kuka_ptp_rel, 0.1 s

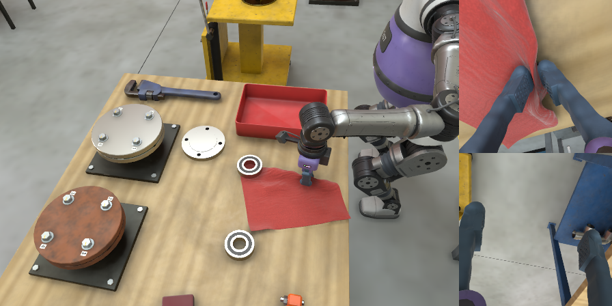R joints 119 9 -91 81 -62 98 -106, 445 5 201, 0 0 -100, 0 100 0, 100. L joints 70 82 -61 68 -96 98 -24, 411 688 18, -1 0 -100, -15 -99 0, 8. Torso joints 161. Camera 455 1271 809, 17 -62 -77, -98 -20 -6

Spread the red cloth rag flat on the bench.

L: GRIP(0.0)
